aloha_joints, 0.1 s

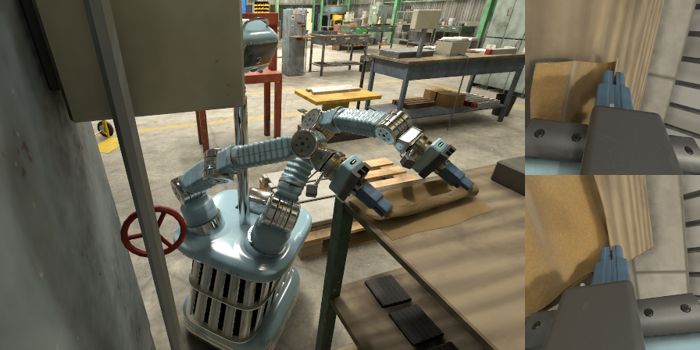R joints -62 68 58 34 -75 48 -55, 269 530 940, 27 88 -40, 31 31 90, 2. L joints 16 -46 -28 104 -65 44 109, 71 696 934, 25 85 -46, 35 36 86, 2. Torso joints 248. Camera 860 537 1311, -78 -39 -48, -45 89 -1
[0.278, -0.798, -0.497, 1.817, -1.140, 0.762, 1.897, 0.02, -1.088, 1.195, 1.013, 0.599, -1.301, 0.842, -0.961, 0.02, 0.248]

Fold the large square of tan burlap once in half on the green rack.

[0.282, -0.799, -0.499, 1.823, -1.148, 0.752, 1.900, 0.13, -1.088, 1.195, 1.013, 0.599, -1.301, 0.842, -0.961, 0.13, 0.248]
